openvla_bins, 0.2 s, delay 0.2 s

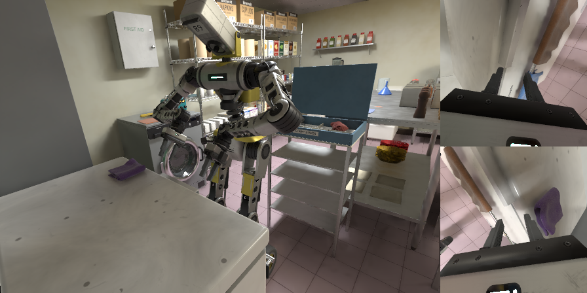R -250 43 1012, -33 92 -21, -73 -39 -56, 44. L -55 117 871, -42 88 -21, 51 42 75, 44. Base. Camera 1266, -6 -94 -34

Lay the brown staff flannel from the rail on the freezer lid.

142 151 131 133 114 141 102 128 145 139 125 130 128 102 128 128 128
